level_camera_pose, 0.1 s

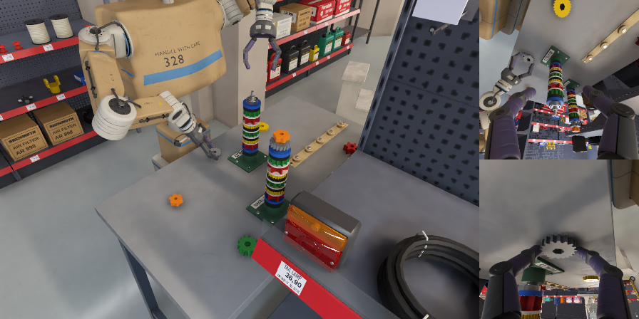R -95 738 921, 53 84 13, -23 0 97, 51, tips 0 -35 146, 0 32 146. L 79 447 1048, -5 88 -47, 99 0 -10, 74, tips 0 46 146, 0 -45 147. Base. Camera 754, 0 65 76, 100 -1 0
R476685480553584513477500597051t500500500i500500500 L520612512495588453599500490074t500500500i500500500 B500500500

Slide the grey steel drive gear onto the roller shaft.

R476684481552584513477499597036t500510499i500488498
